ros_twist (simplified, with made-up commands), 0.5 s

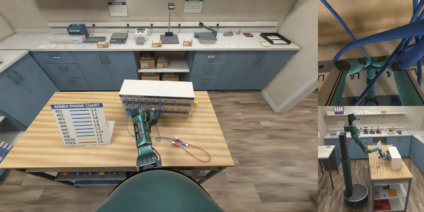R 639 43 75, 73 -6 -68, 46 78 42, 6, tips 0 -10 153, 8 4 151, -14 8 152. Base. Head 0 50. Camera 104 1 807, 64 0 -76, 0 -100 0

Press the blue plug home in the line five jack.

twist: {linear: {x: 0.010, y: -0.001, z: 0.001}, angular: {x: 0.00, y: 0.00, z: 0.00}}
gripper: {position: 0.000}
thumb: {thumb_x: 0.000, thumb_y: -0.003, thumb_z: 0.005}
index: {index_x: 0.000, index_y: 0.000, index_z: 0.000}
middle: {middle_x: 0.000, middle_y: 0.000, middle_z: 0.000}
cmd_vel: {linear: {x: 0.000, y: 0.000}, angular: {z: 0.000}}
head: {pan: 0.00, tilt: 0.00}
